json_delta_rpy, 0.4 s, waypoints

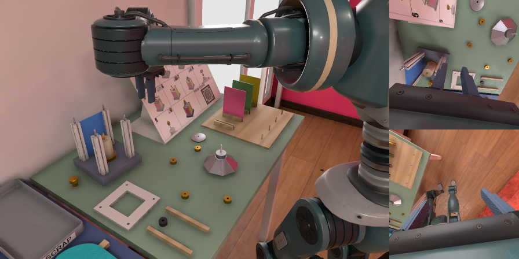R 357 -215 383, 0 0 -100, 0 -100 0, 110. L 317 517 220, 1 0 -100, -74 -67 -1, 30. Base. Camera -458 493 614, 82 -12 -55, -15 -99 0

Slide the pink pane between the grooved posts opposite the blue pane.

{"right": {"position": {"x": 0.0, "y": 0.1, "z": -0.1}}, "left": {"position": {"x": 20.3, "y": -68.0, "z": 2.5}, "rotation": {"roll": -0.5, "pitch": 0.1, "yaw": 3.1}}, "base": {"forward": 0.0, "left": 0.1, "turn_left": 0.0}}
